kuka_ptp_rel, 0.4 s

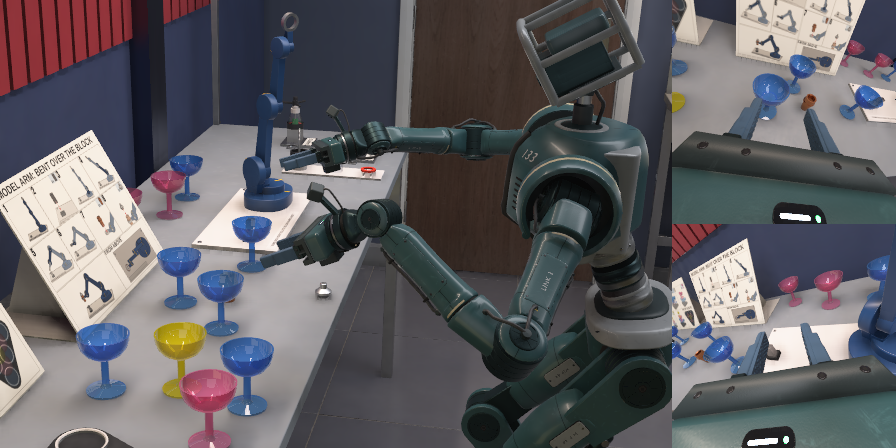R joints 67 52 -65 102 -144 31 52, 647 -182 156, 88 40 -24, 38 -91 -15, 46. L joints 21 58 1 118 -124 62 20, 542 351 156, 87 -19 -45, -18 -98 7, 60. Torso joints 279. Base. Camera 156 1937 798, 17 -93 -34, -98 -18 2

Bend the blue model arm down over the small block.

R: PTP_REL {A1 4.35, A2 9.87, A3 -7.34, A4 -4.00, A5 9.33, A6 -27.89, A7 -7.66}
R: GRIP(49.9)
L: PTP_REL {A1 16.87, A2 -12.59, A3 -20.62, A4 -3.27, A5 -13.93, A6 12.21, A7 6.92}
